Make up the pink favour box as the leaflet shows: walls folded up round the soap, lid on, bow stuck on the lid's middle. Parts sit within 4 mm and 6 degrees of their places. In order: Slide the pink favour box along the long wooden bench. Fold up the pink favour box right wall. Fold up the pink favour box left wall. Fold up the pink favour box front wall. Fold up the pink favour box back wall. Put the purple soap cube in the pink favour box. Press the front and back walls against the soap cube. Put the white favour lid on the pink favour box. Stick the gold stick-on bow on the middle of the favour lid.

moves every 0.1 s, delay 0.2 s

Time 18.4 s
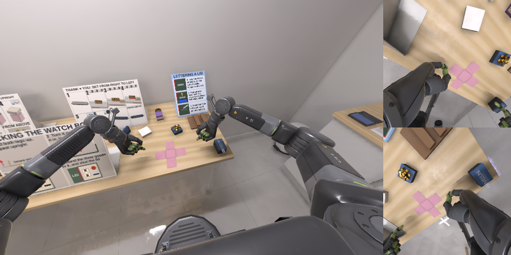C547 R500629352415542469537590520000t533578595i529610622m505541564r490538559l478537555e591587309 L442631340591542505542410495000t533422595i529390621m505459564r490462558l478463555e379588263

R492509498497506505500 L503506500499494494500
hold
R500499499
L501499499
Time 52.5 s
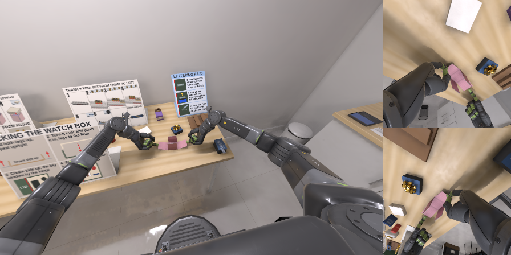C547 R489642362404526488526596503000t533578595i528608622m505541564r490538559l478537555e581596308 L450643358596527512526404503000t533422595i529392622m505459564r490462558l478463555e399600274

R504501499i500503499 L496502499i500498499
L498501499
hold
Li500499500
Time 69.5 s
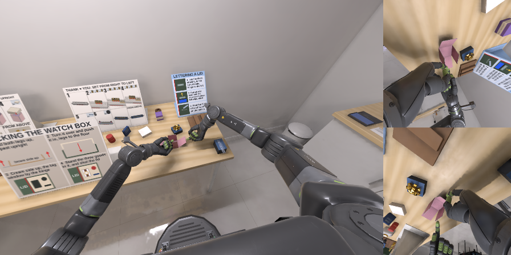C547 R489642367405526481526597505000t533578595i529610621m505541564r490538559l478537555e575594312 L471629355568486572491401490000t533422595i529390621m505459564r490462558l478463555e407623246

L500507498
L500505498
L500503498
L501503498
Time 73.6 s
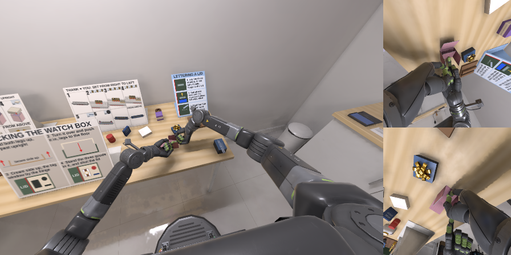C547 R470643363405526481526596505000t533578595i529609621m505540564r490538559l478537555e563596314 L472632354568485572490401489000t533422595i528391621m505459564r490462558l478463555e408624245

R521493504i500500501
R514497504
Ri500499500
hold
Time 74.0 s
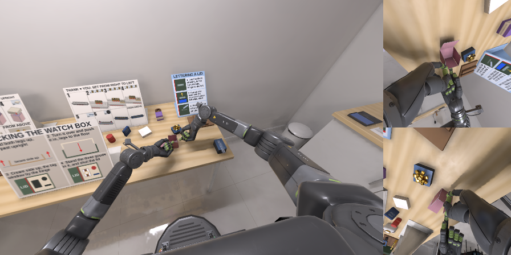C547 R478639365405526481526596505000t533578595i529611621m505540564r490538559l478537555e569594314 L472631354568485572490401489000t533422595i529390621m505459564r490462558l478463555e408624245

R500499500
hold
R500498499 L499503498
R502495498 L499500499
R504491496 L499496499
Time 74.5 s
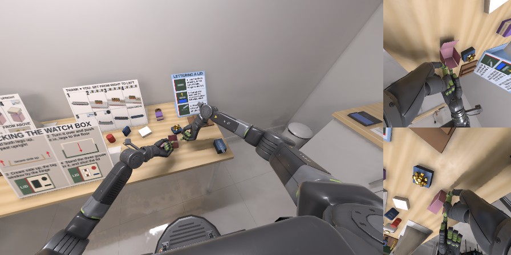C547 R479639365405526481526597505000t533578595i529610621m505541564r490538559l478537555e570594314 L472631354568485572490401488000t533422595i529390621m505459564r490462558l478463555e408624245

R507486495 L498491501
R507482493500500501500 L496487501499501501500
R506481491500505504500 L488487500498505503500
R503483489500510507500 L479489497496509505500i501497499
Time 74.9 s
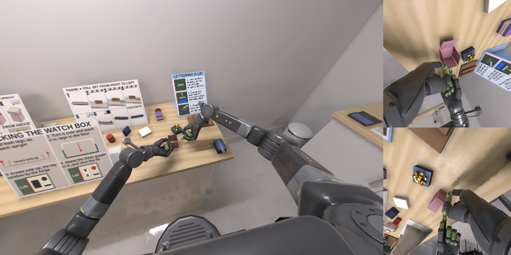C547 R480636364405526481526596505000t533578595i529610621m505541564r490538559l478537555e573593314 L472630354568486572490401489000t533422595i528385619m505459564r490462558l478463555e407624246

R500486486499515510500 L471493494494513507500i500508504e466475512
R498488486499517512500 L468496494493516508500i499510505
R496490486500518513500 L468498496494518509500
R493493487501518512500 L471501499494518510500i500505502
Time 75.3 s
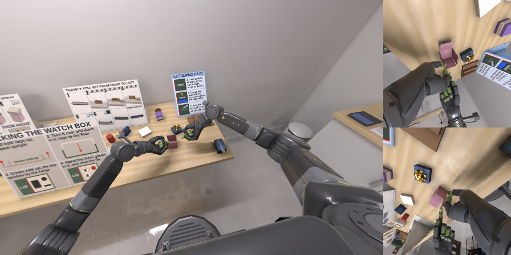C547 R482630361402519491519598503000t533578595i529610621m505541564r490538559l478537555e581594310 L466627353575493565495400495000t533422595i530380617m505459564r490462558l478463555e400618249

R489497489501518512500 L476506503495518511500i500503501
R485500490502518512500 L479510507495519512500
R483503491503517512500e496525480 L482511510495519512500
R483503491503516511500 L484512511495518511500
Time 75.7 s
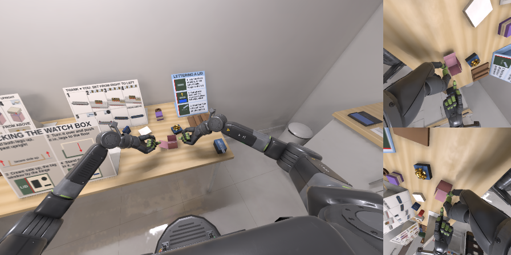C547 R479627358401504515504600500000t533578595i529610621m505541564r490538559l478537555e588598303 L455628352588508547508400503000t533422595i529389621m505459564r490462558l478463555e392609256

R487505493502513509500 L489515511496514509500
R491506495502509506500 L494518510498509506500
R496508497501505503500 L500518508499505504500
R498509499 L503516506
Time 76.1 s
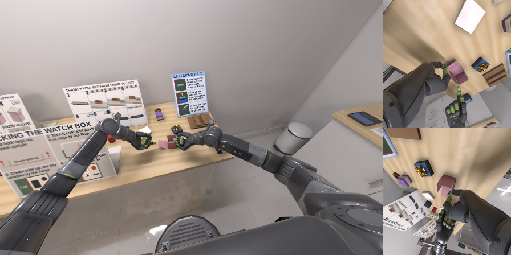C547 R473628356407489534490599504000t533578595i529610621m505541564r490538559l478537555e585608295 L449634355594522524522403505000t533422595i529390621m505459564r490462558l478463555e394602267

R501509499 L506512504
R501508498 L507508502
R501505497 L506503501
R501503497 L504501500
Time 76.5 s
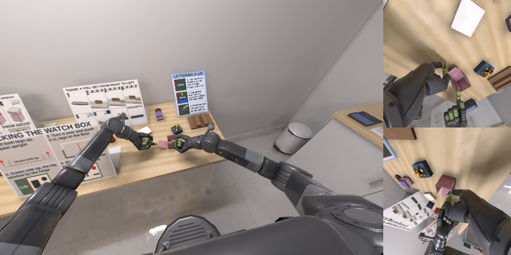C547 R472631355409486538488599506000t533578595i529610621m505541564r490538559l478537555e583611293 L449641358595526520525403505000t533422595i529390621m505459564r490462558l478463555e398602271

L502500500
R501502498i500504499
Ri500505498
R501501499i500506498
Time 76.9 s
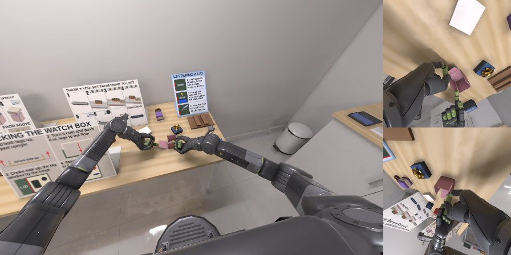C547 R472632355409486538488599506000t533578595i529606622m505541564r490538559l478537555e583612292 L451642359594526520525403505000t533422595i529390621m505459564r490462558l478463555e399603272

Ri500506498
Ri500507497
L499499500
L500499501500501500500
R501502498i500508497 L503499503500502500500
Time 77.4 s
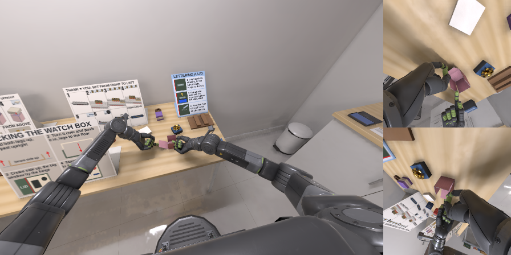C547 R473632355409486538487599506000t533578595i529607623m505541564r490538559l478537555e584612292 L451642359594526520525403505000t533422595i529390621m505459564r490462558l478463555e399603272

Ri500509497 L510496504
R501502498i500509496 L517491505
L523488506500501500500
Ri500509496 L527489505
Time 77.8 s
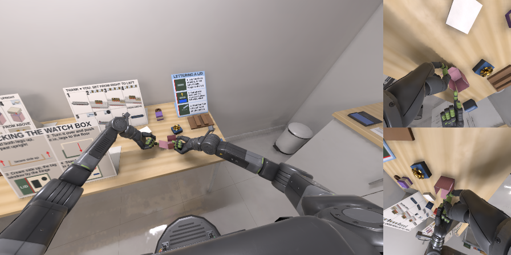C547 R473632355409486538487599506000t533578595i529608622m505541564r490538559l478537555e584612292 L453641360595526518525403505000t533422595i529390621m505459564r490462558l478463555e401602274

Ri500510496 L528494505
L528500504
Ri500510496 L524507504
L519514502i500501500
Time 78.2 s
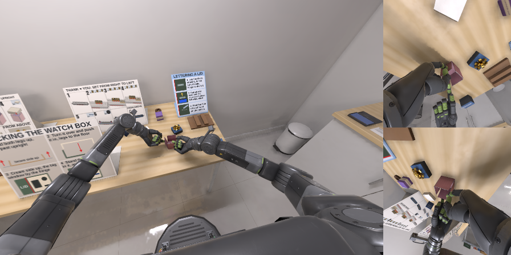C547 R472632355409486538487599506000t533578595i528608622m505541564r490538559l478537555e584612292 L463638362595526517525403505000t533422595i529390621m505459564r490462558l478463555e405602277

Ri501510495 L513516501
L509515500
L505510500
L502506499
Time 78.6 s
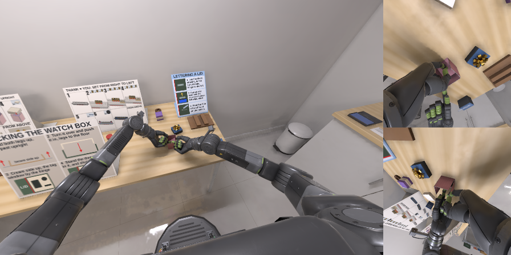C547 R472632355409486538487599506000t533578595i528609622m505541564r490538559l478537555e583612292 L469643364595526517525403505000t533422595i529391621m505459564r490462558l478463555e410603279

hold
hold
Ri501511495 Li499499500
hold
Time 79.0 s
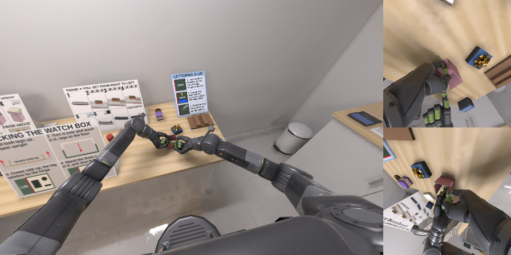C547 R472632355409486538487599506000t533578595i528609622m505541564r490538559l478537555e583612292 L470646364595526517526403504000t533422595i529392621m505459564r490462558l478463555e411604280

Li499498500
Li500497500
Ri501511495 Li500497499
hold
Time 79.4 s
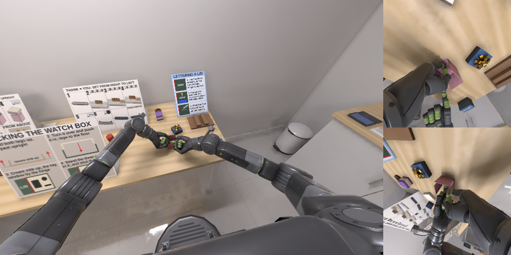C547 R472632355409486538487599506000t533578595i529609621m505541564r490538559l478537555e583612292 L470646364595526518526403504000t533422595i528392622m505459564r490462558l478463555e411604279

L500499500
Ri501511495 L500497500i500496498
Ri501512495 L497493499
L493486498
L486482497e485494496
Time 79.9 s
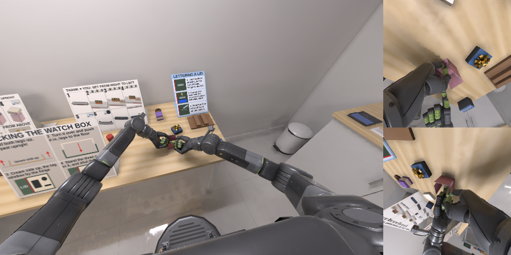C547 R472632355409486538487599506000t533578595i529609621m505541564r490538559l478537555e583612292 L470645364595526517526403505000t533422595i529390621m505459564r490462558l478463555e411604280

L480481495i500500501e481493495
L476486495i500502501
L479493495
Ri501511494 L486498497
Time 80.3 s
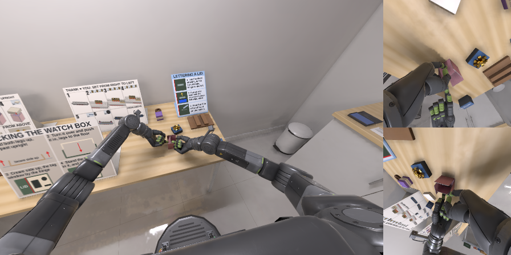C547 R472632355409485538487599506000t533578595i529610622m505541564r490538559l478537555e583612292 L465639362595526518526403505000t533422595i529388621m505459564r490462558l478463555e407602278

L493500498
Ri501512494
Ri501512494
hold
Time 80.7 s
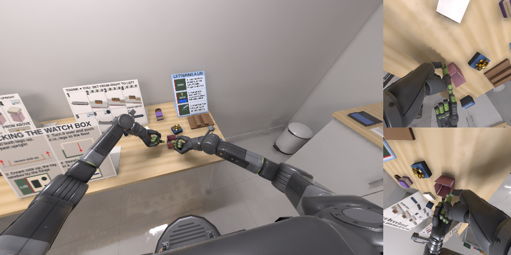C547 R472632355409486538487599506000t533578595i529610621m505541564r490538559l478537555e584612292 L460638361595526518526403505000t533422595i528390621m505459564r490462558l478463555e403601277

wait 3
L501500500
hold
hold
Ri501511495 L500499500
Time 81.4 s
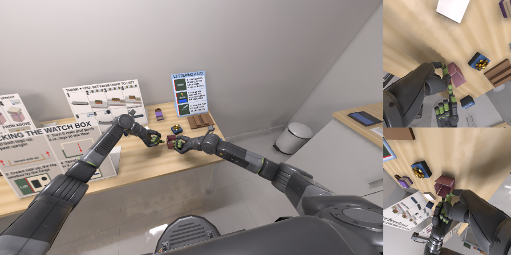C547 R472632355409486538487599506000t533578595i529610621m505541564r490538559l478537555e584612292 L460639362595526518525403505000t533422595i528390621m505459564r490462558l478463555e403601277

hold
L500497500
L502489499500499503500
L507480499499499508500
L518474502497499515500
L529477505496499521500
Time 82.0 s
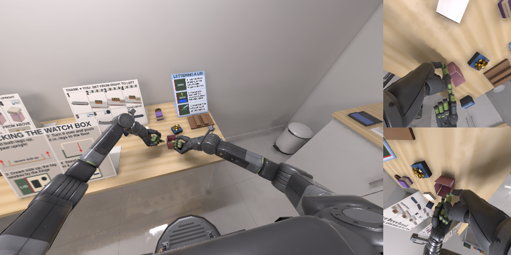C547 R472632355409486538487599506000t533578595i529610621m505541564r490538559l478537555e584612292 L460637362594528518527404505000t533422595i529390621m505459564r490462558l478463555e403601277

Ri500511495 L536488508496499521500
L533502507497499518500
L518511503498500511500
L502513500499500506500
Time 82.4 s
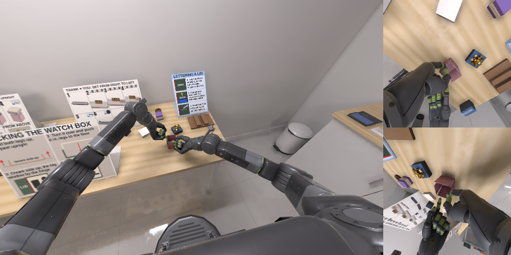C547 R472632355409486538487599506000t533578595i529610621m505541564r490538559l478537555e583612292 L470631364584551517550414510000t533422595i529390621m505459564r490462558l478463555e408594285

L489512497
L486508495
L488499496
L492490498
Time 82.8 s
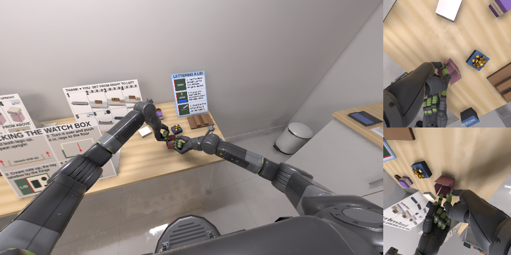C547 R472632355409485538487599506000t533578595i528610622m505541564r490538559l478537555e583612292 L471636364580557517556418511000t533422595i529390621m505459564r490462558l478463555e413593288

R501501499 L495482499500500501500
R501498500 L496478499499500503500
R500492501i501510495 L496479498499500506500
R501488502i502509495 L495482498498501508500e499483509
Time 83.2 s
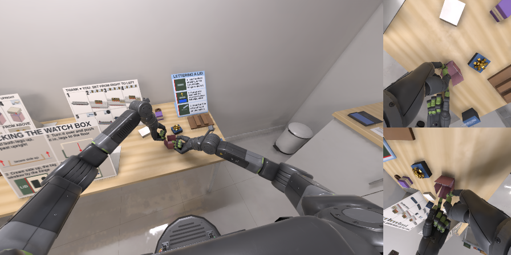C547 R472631355409486538487599506000t533578595i528611621m505541564r490538559l478537555e584612292 L468633363580558517557418511000t533422595i529390621m505459564r490462558l478463555e410593287

R504486503499498498500 L488484495499506510500
R507485503499495497500i501498501 L479481493500512511500
R511486503499491494500i499492504 L467479489502520513500
R514486503499489493500i499491504 L458478487503526514500
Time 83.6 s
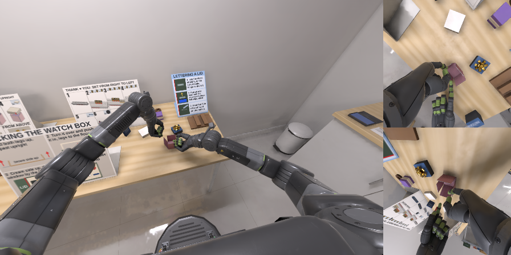C547 R473628356408488537489599505000t533578595i530620616m505541564r490538559l478537555e584610293 L464626362574567513566425510000t533422595i529390621m505459564r490462558l478463555e409587290

R516488504499488492500i499493503e513471519 L454478485504530514500
R516489503498487491500e510473516 L454478485504531514500
R515489503498487491500 L455477485503531514500
R515488503498487491500 L456477486503530515500
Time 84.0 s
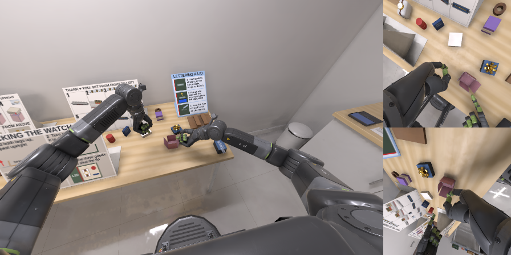C547 R478623357403497524497600502000t533578595i529611621m505541564r490538559l478537555e589601299 L449619357562578493577438482000t533422595i529390621m505459564r490462558l478463555e401580288

R516489503500486490500 L460479486503527513500
R517488504502484488500 L467481488503523511500
R518488506505482485500 L479487492502515507500
R519488507508480482500 L490494496500508504500
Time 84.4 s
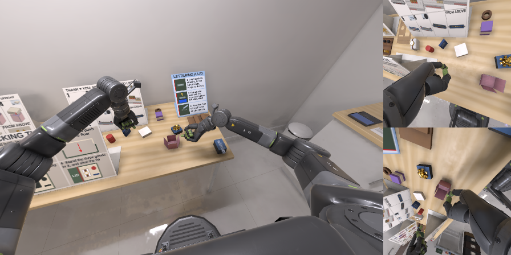C547 R484620358401510507510600501000t533578595i529610621m505541564r490538559l478537555e591593304 L432612351541588477574454452000t533422595i529390621m505459564r490462558l478463555e391573284

R520488509511478479500 L497498498
R519488509512477478500
R518488510512477478500
R518488509512477479500
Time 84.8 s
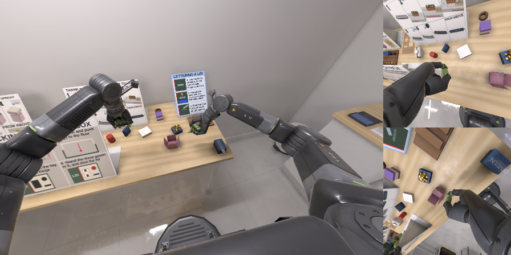C547 R492617360407533483531594517000t533578595i529610621m505541564r490538559l478537555e589585310 L428610350533590474571457444000t533422595i529390621m505459564r490462558l478463555e388570282

R518487508513476478500
R518488507513476478500
R517487507512477478500
R518488507512478478500
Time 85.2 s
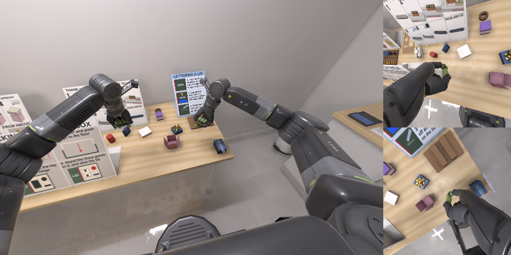C547 R500614363429561465546578543000t533578595i529610621m505541564r490538559l478537555e584575317 L428610349534590474571457444000t533422595i529390621m505459564r490462558l478463555e388570282

R517488507512477478500
R516490506512478479500
R513492504510481483500
R510494502508486487500
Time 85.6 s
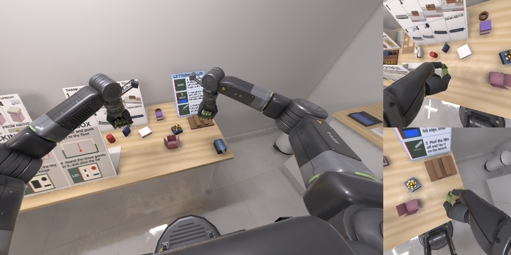C547 R507611366461583460548556568000t533578595i529610621m505541564r490538559l478537555e579566321 L428610349534590474571457444000t533422595i529390621m505459564r490462558l478463555e388570282

hold
hold
hold
R500499499500500500500
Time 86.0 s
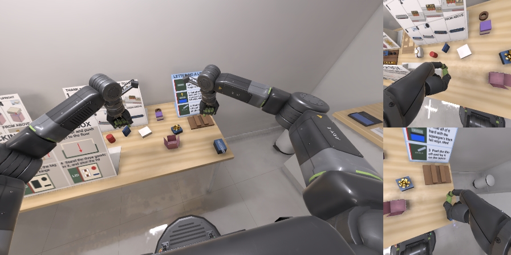C547 R512609367480591463543542580000t533578595i529610621m505541564r490538559l478537555e578561322 L428610349534590474571457444000t533422595i529390621m505459564r490462558l478463555e388570282

hold
B503500500
B513500500
B526500500
R500501504 L499501504500500500500 B538500500
L499502506 B546500499
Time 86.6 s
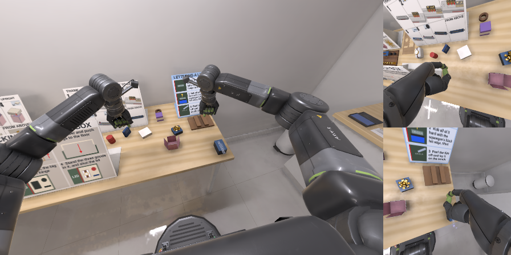C547 R511609368480591463543542580000t533578595i529610621m505541564r490538559l478537555e577561323 L428609350534591474571458444000t533422595i529390621m505459564r490462558l478463555e388570283

B548500499
B545500500
B537500500
B524500500
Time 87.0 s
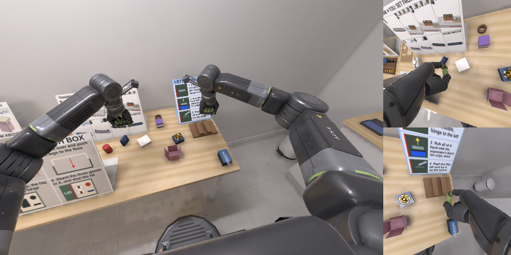C548 R512610367480591462543542580000t533578595i529610621m505541564r490538559l478537555e578561319 L428610349534590474571457444000t533422595i529390621m505459564r490462558l478463555e389570279

hold
hold
hold
hold
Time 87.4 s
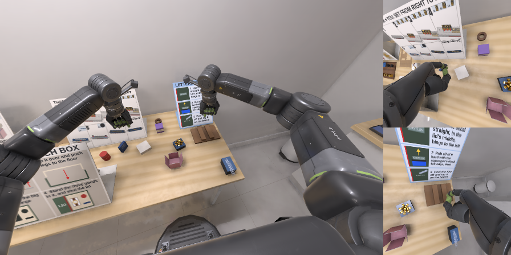C548 R512609366480591463543542580000t533578595i529610621m505541564r490538559l478537555e579561320 L428610348534590474571457444000t533422595i529390621m505459564r490462558l478463555e388570279

hold
hold
hold
hold
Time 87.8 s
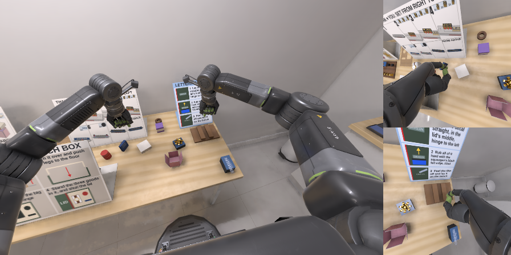C547 R512609368480591463543542580000t533578595i529610621m505541564r490538559l478537555e577561323 L428609350534591474571457444000t533422595i529390621m505459564r490462558l478463555e388570282

hold
hold
R500499499
hold
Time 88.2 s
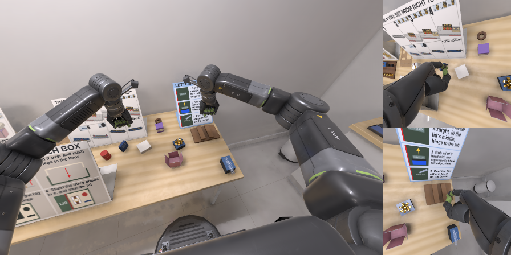C547 R512609367480591463543542580000t533578595i529610621m505541564r490538559l478537555e578561322 L428609349534591474571458444000t533422595i529390621m505459564r490462558l478463555e388570282

Lt500503502m500501501
Lt498518517i499501501m500502515r500500501
Lt493548530i497503502m500487543r500500502l500499501
Lt487572527i495506503m501453557r500499505l500499503
